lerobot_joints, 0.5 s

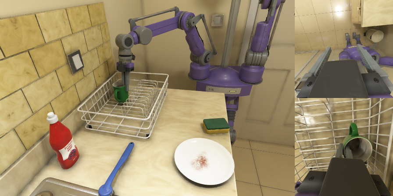R joints 35 32 88 8 75 -25, 520 -531 99, 17 -4 -98, -19 -98 1, 6. L joints -4 -6 39 0 83 4, 289 158 411, 0 0 -100, 0 -100 0, 80. Torso joints 297. Camera 1268 -158 536, -81 -28 -52, -29 96 -7
{"right_j1.pos": 35.1, "right_j2.pos": 32.3, "right_j3.pos": 88.3, "right_j4.pos": 8.2, "right_j5.pos": 74.8, "right_j6.pos": -25.3, "right_grip.pos": 8, "left_j1.pos": -4.1, "left_j2.pos": -5.6, "left_j3.pos": 38.6, "left_j4.pos": -0.5, "left_j5.pos": 82.9, "left_j6.pos": 4.1, "left_grip.pos": 100, "t1.pos": 297.0}

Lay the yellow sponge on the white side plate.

{"right_j1.pos": 35.3, "right_j2.pos": 32.3, "right_j3.pos": 88.4, "right_j4.pos": 8.7, "right_j5.pos": 75.0, "right_j6.pos": -25.5, "right_grip.pos": 35, "left_j1.pos": -4.0, "left_j2.pos": -5.6, "left_j3.pos": 38.6, "left_j4.pos": -0.5, "left_j5.pos": 82.8, "left_j6.pos": 4.1, "left_grip.pos": 100, "t1.pos": 297.0}
